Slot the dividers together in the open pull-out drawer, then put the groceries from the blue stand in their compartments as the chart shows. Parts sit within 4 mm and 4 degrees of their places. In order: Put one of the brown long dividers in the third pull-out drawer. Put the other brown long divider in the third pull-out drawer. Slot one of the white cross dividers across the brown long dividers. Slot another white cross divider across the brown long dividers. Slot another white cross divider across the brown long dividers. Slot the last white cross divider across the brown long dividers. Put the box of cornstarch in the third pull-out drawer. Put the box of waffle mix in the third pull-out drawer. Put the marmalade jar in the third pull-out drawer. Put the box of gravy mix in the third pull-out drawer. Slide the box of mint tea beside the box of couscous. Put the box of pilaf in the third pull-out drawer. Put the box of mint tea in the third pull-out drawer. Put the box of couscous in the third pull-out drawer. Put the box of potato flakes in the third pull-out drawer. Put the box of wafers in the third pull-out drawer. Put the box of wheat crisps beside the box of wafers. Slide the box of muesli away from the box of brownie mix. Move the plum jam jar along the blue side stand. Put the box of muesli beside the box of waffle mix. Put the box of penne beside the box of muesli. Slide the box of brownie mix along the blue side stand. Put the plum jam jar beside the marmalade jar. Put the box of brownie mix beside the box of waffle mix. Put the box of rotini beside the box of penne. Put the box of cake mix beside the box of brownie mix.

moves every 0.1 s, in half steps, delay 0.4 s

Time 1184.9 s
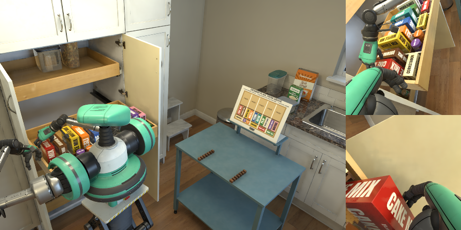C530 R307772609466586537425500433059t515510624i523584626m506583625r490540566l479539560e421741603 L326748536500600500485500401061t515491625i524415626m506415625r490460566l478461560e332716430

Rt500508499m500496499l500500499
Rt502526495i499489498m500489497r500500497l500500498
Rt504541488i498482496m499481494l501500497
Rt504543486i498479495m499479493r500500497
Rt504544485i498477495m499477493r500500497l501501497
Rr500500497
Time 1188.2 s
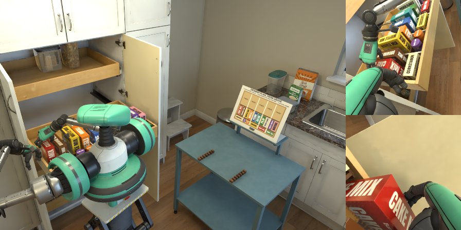C530 R307773610466587537426500433062t515508624i523585626m506585626r490542557l478541551e421741603 L326748536500600500484500401061t515491625i524415626m506415625r490460566l478461560e332716430

Rr500500502
hold
hold
R500496500
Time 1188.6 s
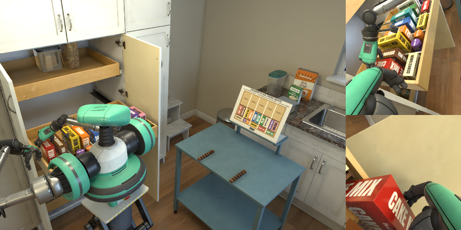C530 R307773610466586537426500433063t515508624i523585626m506586626r490541564l479540558e421741603 L326748536500600500484500401061t515491625i524415626m506415625r490460566l478461560e332716430

R500478498
R502452498
R502426500
R506410503
R521406512496502500500
R541414527492508499500
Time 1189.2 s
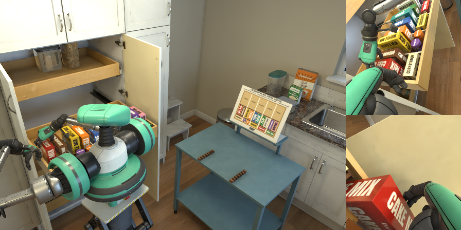C530 R307771610466586537426500433062t515509624i523585626m506586626r490540566l478539560e421740603 L326748536500600500484500401061t515491625i524415626m506415625r490460566l478461560e332716430

R565438544488512501500e549488542
R584464556486516500500
R595478565484518500500
R597480566482518500500
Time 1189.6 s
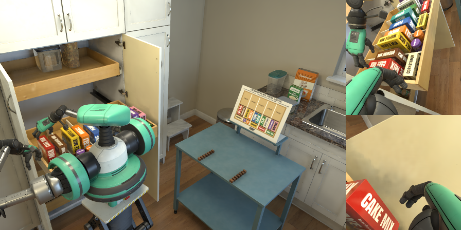C530 R308755611466587537426499433062t515509624i523585626m506586626r490540566l478539560e420734606 L326748535500600500485500401061t515491625i524415626m506415625r490460566l478461560e332716430

R595480564482516500500
R595480562484516500500
R595482564484518500500
R595482565482518500500
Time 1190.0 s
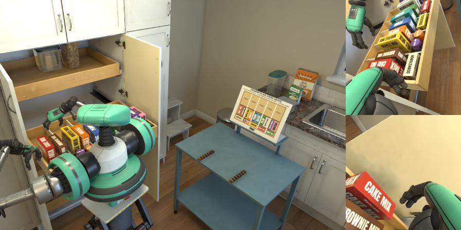C530 R324745621469590532419493442062t515509624i523585626m506585626r490540566l478539560e433734614 L326748536500600500484500401061t515491625i524415626m506415625r490460566l478461560e332716430

R595480564482518500500
R595480564482518500500
R595480564482518500500
R595482564482516500500
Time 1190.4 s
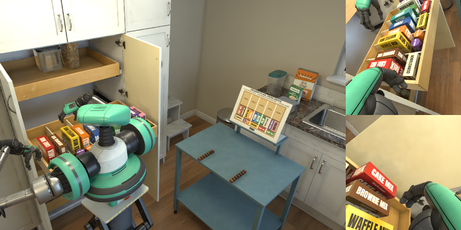C530 R344741633471593525413485453062t515509624i523585626m506585626r490540566l478539560e450736620 L326748536500600500485500401061t515491625i524415626m506415625r490460566l478461560e332716430

R595480564484516498500
R595480564484518498500e566476502
R595480564482518500500
R595480564482518500500
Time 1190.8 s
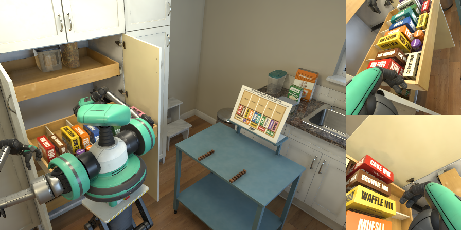C530 R363737646473595516408479467062t515509624i523585626m506585626r490540566l478539560e465735622 L326748536500600500484500401061t515491625i524415626m506415625r490460566l478461560e332716430

R592480561484516500500
R588480559486516500500
R573484547488512501500
R554488535490510499500
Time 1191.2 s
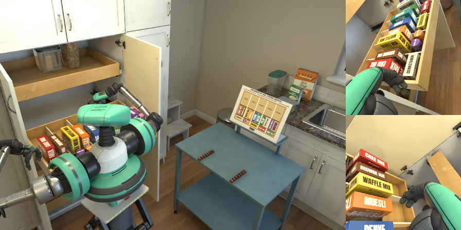C530 R383733658474596508405476481062t515509624i523585626m506585626r490540566l478539560e479731622 L326748536500600500484500401061t515491625i524415626m506415625r490460566l478461560e332716430

R528496519
R509498507498502500500
hold
hold
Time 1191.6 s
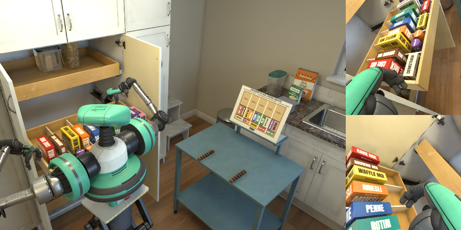C530 R401729670474596501404474494062t515509624i523585626m506585626r490540566l478539560e487727621 L326748536500600500484500401061t515491625i524415626m506415625r490460566l478461560e332716430

hold
hold
hold
hold
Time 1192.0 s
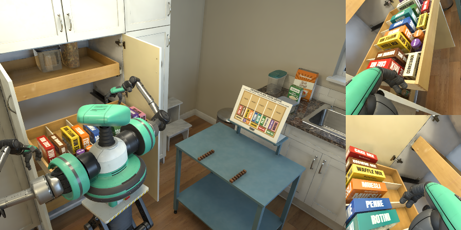C530 R404728672474597499404474497062t515509624i523585626m506585626r490540566l478539560e488726620 L326748536500600500485500401061t515491625i524415626m506415625r490460566l478461560e332716430

hold
hold
hold
hold
